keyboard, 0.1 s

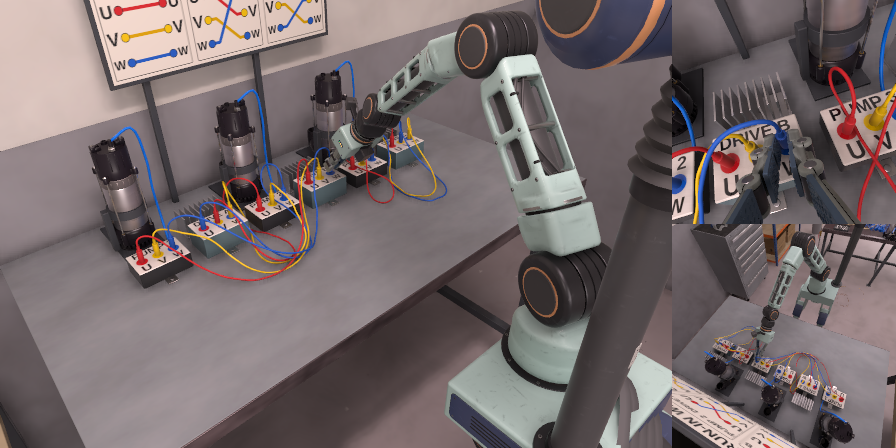R -32 624 1188, -40 72 56, 81 -2 59, 11. Base. Camera 715, -2 56 83, 100 4 0

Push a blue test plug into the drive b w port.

> f2 x11
